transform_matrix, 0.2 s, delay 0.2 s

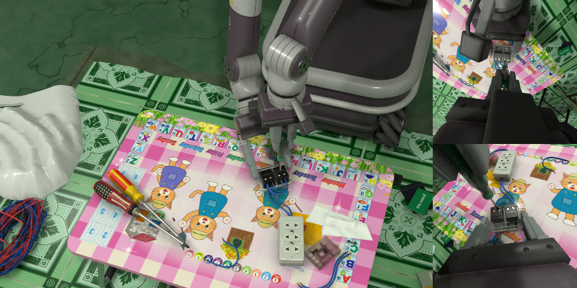R 541 -53 276, 60 47 -65, 61 -79 0, 67. L 551 -25 386, 6 -3 -100, -51 86 -5, 17. Camera 1347 201 1429, -56 -26 -78, -34 94 -7
right matrix: 0.515 0.611 0.601 0.541 0.394 -0.791 0.467 -0.053 0.762 -0.004 -0.648 0.276; gripper: 0.067
left matrix: -0.859 -0.509 0.058 0.551 -0.511 0.859 -0.025 -0.025 -0.037 -0.051 -0.998 0.386; gripper: 0.017

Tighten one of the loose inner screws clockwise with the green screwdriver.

right matrix: 0.514 0.613 0.600 0.541 0.393 -0.790 0.471 -0.052 0.762 -0.006 -0.647 0.276; gripper: 0.055
left matrix: -0.986 0.159 0.056 0.551 0.158 0.987 -0.023 -0.024 -0.059 -0.013 -0.998 0.382; gripper: 0.000
